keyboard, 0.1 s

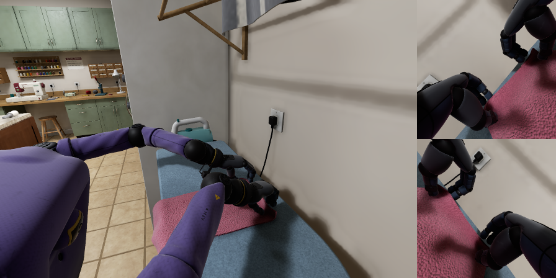R 147 385 457, 40 91 11, 78 -41 47, 22, tips 17 21 106, 26 59 106, 7 59 106. L 108 383 590, 40 91 10, -91 41 -5, 23, tips 16 -21 106, 26 -59 106, 7 -59 106. Camera 1295, -1 36 93, 100 4 0

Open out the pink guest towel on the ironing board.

R> d9 w3 i1 l2 L> d9 w3 l2 x1
